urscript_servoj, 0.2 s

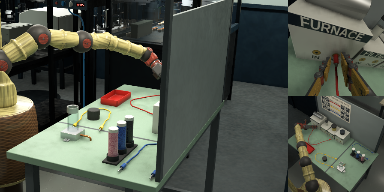R joints -37 62 27 21 -60 66 -107, 876 364 67, 66 -50 -57, -35 -87 35, 28. Torso joints 128. Camera 681 -1843 720, 0 95 -30, 100 1 4
servoj([-0.6476, 1.0751, 0.4723, 0.3611, -1.0493, 1.1565, -1.8633])
rq_move(201)
set_torso([0.128])

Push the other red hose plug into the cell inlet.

servoj([-0.6643, 1.0151, 0.5047, 0.3942, -1.0436, 1.2069, -1.8219])
